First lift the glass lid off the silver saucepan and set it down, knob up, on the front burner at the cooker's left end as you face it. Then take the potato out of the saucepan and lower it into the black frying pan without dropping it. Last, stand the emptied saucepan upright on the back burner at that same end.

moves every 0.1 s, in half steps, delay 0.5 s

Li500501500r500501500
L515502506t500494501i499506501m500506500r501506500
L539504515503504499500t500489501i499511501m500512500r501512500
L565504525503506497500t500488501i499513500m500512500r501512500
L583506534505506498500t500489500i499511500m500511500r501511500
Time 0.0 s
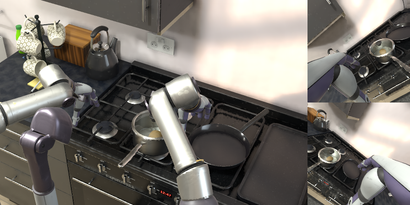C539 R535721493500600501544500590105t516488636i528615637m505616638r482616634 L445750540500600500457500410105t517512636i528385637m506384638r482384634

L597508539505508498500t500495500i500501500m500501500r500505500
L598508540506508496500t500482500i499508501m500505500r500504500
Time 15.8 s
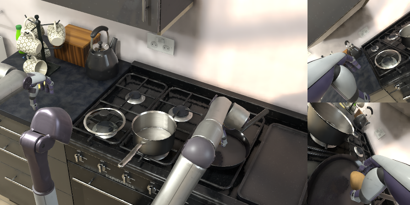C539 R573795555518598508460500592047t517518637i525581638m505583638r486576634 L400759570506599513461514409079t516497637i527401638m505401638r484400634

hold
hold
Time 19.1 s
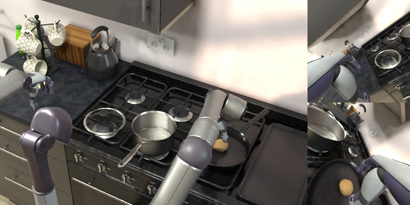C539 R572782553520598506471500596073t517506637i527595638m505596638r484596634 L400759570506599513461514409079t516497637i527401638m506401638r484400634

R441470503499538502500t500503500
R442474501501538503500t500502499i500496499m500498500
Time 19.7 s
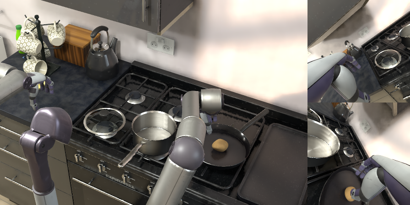C539 R558774553519598500500500600043t517522637i525581638m506581638r485582634 L400759570506599513461514409079t516497637i527401638m505401638r484400634

R406496499522532493500
R405500498524530494500
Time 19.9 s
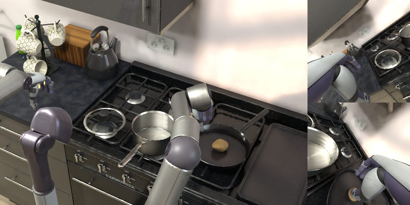C539 R550771553518598497518500598039t517523637i525579638m505579638r486581634 L400759570506599513461514409079t516497637i527401638m506401638r484400634

R403502497524530494500
R405502498521530495500
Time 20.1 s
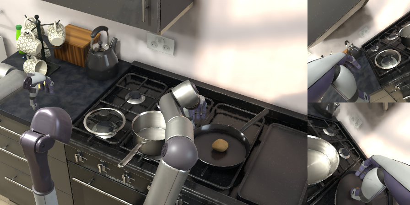C539 R542769553518598499530496595039t517523637i525579638m506579638r486581634 L400759570506599513461514409079t516497637i527401638m505401638r484400634

R406504501521530495500
R404504500521530495500
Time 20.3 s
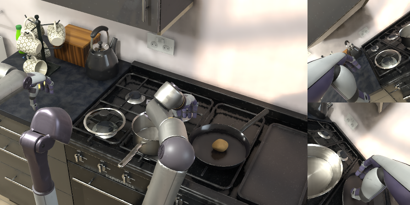C539 R534768553520598502538490592039t517523637i525579638m506579638r486581634 L400759570506599513461514409079t516497637i527401638m505401638r484400634

R408512499520530493500
R421526500520530493500
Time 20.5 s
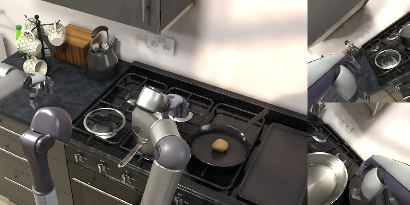C539 R524768553524597509548481586039t517523637i525579638m506579638r486581634 L400759570506599513461514409079t516497637i527401638m506401638r484400634

R442536500517526496500
R468538499514520497500
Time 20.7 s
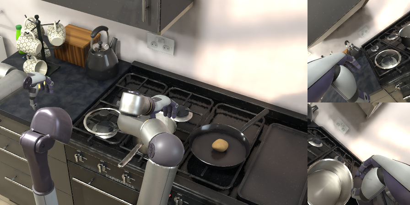C539 R514768553527595514557472578039t517523637i525579638m505579638r486581634 L400759570505599513461514409079t516497637i527401638m505401638r484400634

R485528499510514497500
R494516500
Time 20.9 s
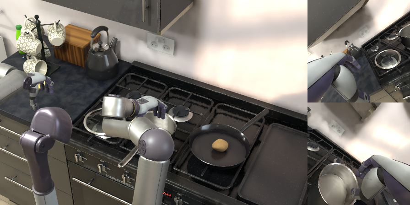C539 R501768553532593520566463566039t517523637i525579638m505579638r486581634 L400759570505599513461514409079t516497637i527401638m506401638r484400634

hold
hold
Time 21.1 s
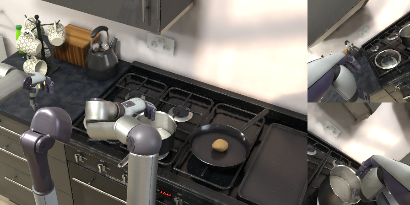C539 R493771553537590523571457555039t517523637i525579638m505579638r486581634 L400759570505599513461514409079t516497637i527401638m506401638r484400634

hold
R500522500t500503500i500496500m500498500r500496500
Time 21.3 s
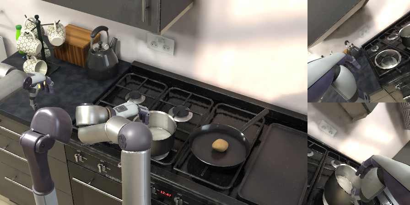C539 R491775553539588525574453548039t517523637i525579638m505579638r486581634 L400759570506599513461514409079t516497637i527401638m505401638r484400634

R498546499t500505500i499494500m500496500r501494500
R498560499i499494500m500496500r501494500
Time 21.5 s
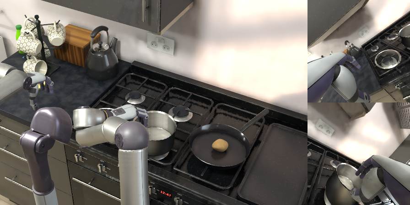C539 R490776553540588525575453546039t517523637i525579638m505579638r486581634 L400759570506599513461514409079t516497637i527401638m506401638r484400634

R499562497t500504500i499494500m500496500r501494500
R499558497t500504500i499494500m500496500r501494500
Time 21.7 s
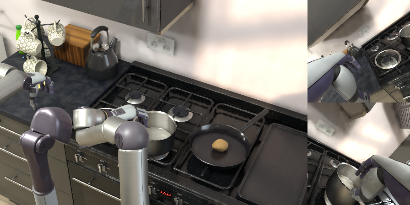C539 R490776553540588525575453547039t517523637i525579638m505579638r486581634 L400759570506599513461514409079t516497637i527401638m505401638r484400634

R499546497t500504500i499494500m500496500r501494500
R498528499t500504500i499494500m500496500r500499499
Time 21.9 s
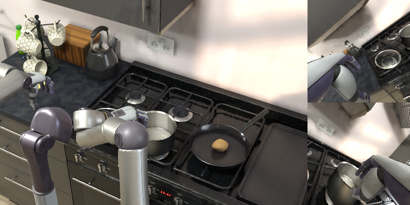C539 R490781553540588525575453547034t517526637i525576638m506577638r486577634 L400759570506599513461514409079t516497637i527401638m506401638r484400634

Rt500504500i499494500m500496500
Rt499504500i499494500m500496500
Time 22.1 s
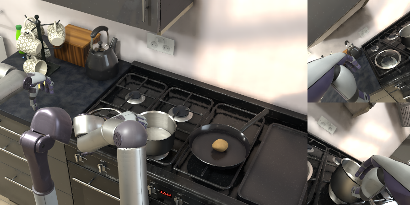C539 R490788553540588525575453547029t517528637i524572638m505575638r486574634 L400759570506599513461514409079t516497637i527401638m505401638r484400634

Rt499504500i500499499m500496500
Rt500505500m500496500
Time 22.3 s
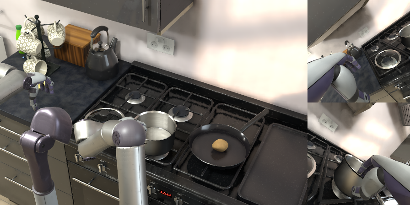C539 R489793553540588525575453547023t517531637i524568638m506572638r486572635 L400759570506599513461514409079t516497637i527401638m506401638r484400634

Rt500505500m500496500
Rt500505500m500496500
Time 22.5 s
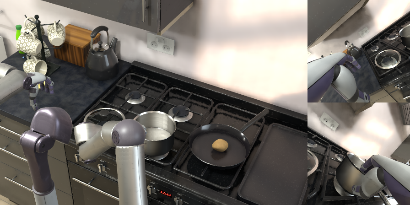C539 R489794553540588525575453547019t517532637i524566638m506570638r486572634 L400759570506599513461514409079t516497637i527401638m505401638r484400634

Rt500505500m500496500
Rt500505500i500501500m500496500
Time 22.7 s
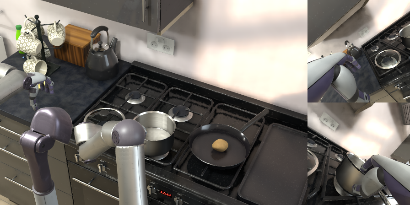C539 R489794553540588525575453547014t517535637i524564639m505568638r486572634 L400759570506599513461514409079t516497637i527401638m506401638r484400634

Rt500503500m500496500
Rt500501499m500500499
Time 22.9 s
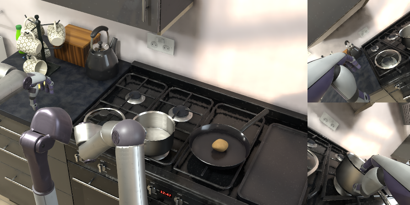C539 R489794553540588525575453547010t517538637i524564638m505565638r486572634 L400759570506599513461514409079t516497637i527401638m506401638r484400634

Rt501514495i499493498m500497498r500499500
Rt503526489i499486495m500493496r500497499
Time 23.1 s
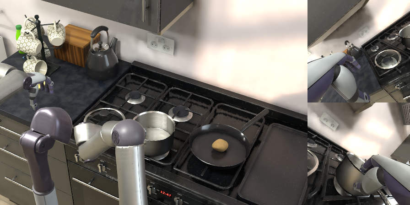C539 R489794553540588525575453547005t517541637i524565638m505562638r486572634 L400759570506599513461514409079t516497637i527401638m506401638r484400634

Rt504533484i499482493m500490495r500495499
Rm500490495
R500488500
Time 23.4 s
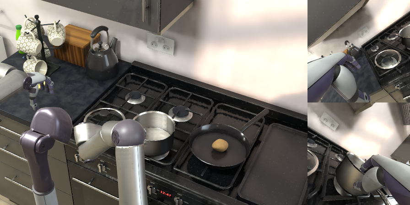C539 R489794553540588525575453547004t517542637i524565638m505561638r486572634 L400759570506599513461514409079t516497637i527401638m506401638r484400634

R500470500501496498500m500490495r500496499
R500442506501488498500r500496499
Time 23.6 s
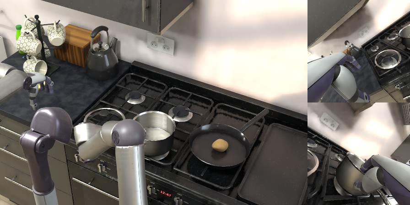C539 R489794553540588525575453547000t517545636i523562637m506561637r486571634 L400759570506599513461514409079t516497637i527401638m505401638r484400634

R497424518501482498500
R492442550501478498500
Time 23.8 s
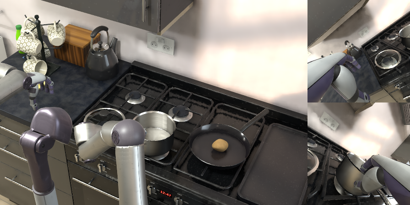C539 R489794553539589525575454547000t517546636i523562637m505561637r486570633 L400759570506599513461514409079t516497637i527401638m506401638r484400634

R488470583501476498500
R488492600501476498500
